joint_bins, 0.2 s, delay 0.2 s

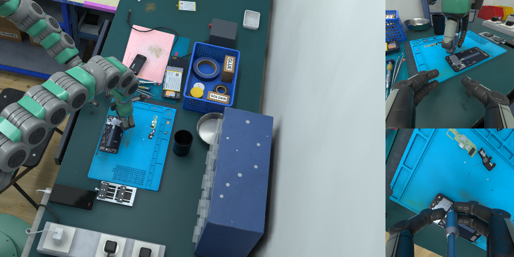R joints -23 21 -6 10 6 25 112, 668 168 40, -1 -1 -100, 19 -98 1, 13, tips 0 -16 129, 12 15 130, -12 15 130. L joints 17 15 30 26 21 14 -43, 611 279 51, 47 -72 -52, -84 -54 0, 40, tips 0 29 145, 12 -28 146, -12 -28 147. Camera 455 -762 1531, 26 48 -84, 95 -29 13

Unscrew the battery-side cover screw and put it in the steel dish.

124 128 131 128 125 128 184 27 128 128 128 128 128 128 128 128 128 128 128 128 128 128 128 128 81 128 128 128 128 128 128 128 128 128
